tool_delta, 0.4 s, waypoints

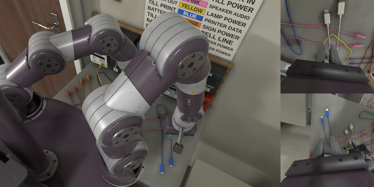R 167 687 363, 1 99 14, -100 0 6, 24. L 26 833 543, 0 100 9, -100 0 1, 17. Base. Camera 896, 5 78 63, 100 -6 0

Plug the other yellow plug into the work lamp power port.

R500500500 L405501473500482500505 B500500500
